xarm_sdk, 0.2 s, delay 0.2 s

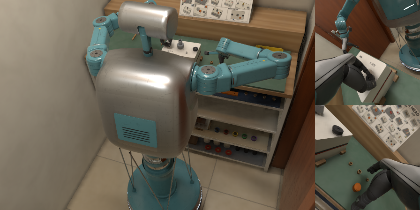R 493 -238 882, 0 0 -100, 100 0 0, 96, tips 15 -12 123, 21 102 125, 4 106 125. L 536 94 932, 1 0 -100, 33 94 1, 12, tips 18 -28 124, 15 -64 125, 6 -45 63. Base. Camera -765 -413 1984, 60 29 -74, 32 -94 -10
right.set_servo_cartesian([493.5, -238.1, 882.0, 179.8, -0.1, 90.0])
right.set_gripper_position(850)
right.move_thumb(15.4, -12.1, 123.1)
right.move_index(20.5, 102.4, 125.3)
right.move_middle(3.8, 105.8, 125.1)
left.set_servo_cartesian([536.1, 93.9, 931.6, 179.6, 0.5, 160.9])
left.set_gripper_position(107)
left.move_thumb(17.5, -27.8, 124.3)
left.move_index(15.4, -64.4, 124.9)
left.move_middle(6.1, -45.4, 62.8)
base.move(0.0, 0.0, 0.0)

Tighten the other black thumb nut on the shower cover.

right.set_servo_cartesian([493.9, -238.1, 881.7, 179.8, -0.1, 90.0])
right.move_thumb(15.5, -12.0, 123.3)
right.move_index(20.9, 105.6, 124.2)
right.move_middle(3.8, 106.0, 125.1)
left.set_servo_cartesian([537.1, 93.5, 931.6, 180.1, 0.1, 150.3])
left.set_gripper_position(0)
left.move_thumb(14.6, -39.9, 121.3)
left.move_index(17.1, -53.4, 122.0)
left.move_middle(6.1, -45.4, 62.7)
